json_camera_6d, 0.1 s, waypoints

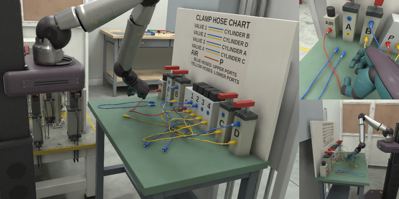R -65 -18 1396, -26 63 73, 92 -7 38, 12, tips 18 28 106, 17 66 107, 6 44 74, -10 40 66, -21 40 59. Base. Camera 1393, 7 -94 -33
{"arm": {"position": [-0.065, -0.018, 1.396], "rotation": [-0.289, -0.771, 0.568, 0.923, -0.066, 0.380], "gripper": 0.012, "thumb": [0.018, 0.028, 0.106], "index": [0.017, 0.066, 0.107], "middle": [0.006, 0.044, 0.074], "ring": [-0.010, 0.040, 0.066], "little": [-0.021, 0.040, 0.059]}, "base": [0.000, 0.000, 0.000]}

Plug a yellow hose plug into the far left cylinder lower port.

{"arm": {"position": [-0.079, 0.005, 1.365], "rotation": [-0.507, -0.746, 0.432, 0.767, -0.163, 0.620], "gripper": 0.012, "thumb": [0.018, 0.028, 0.106], "index": [0.017, 0.066, 0.107], "middle": [0.006, 0.044, 0.075], "ring": [-0.010, 0.041, 0.066], "little": [-0.021, 0.040, 0.059]}, "base": [0.000, 0.000, -0.001]}
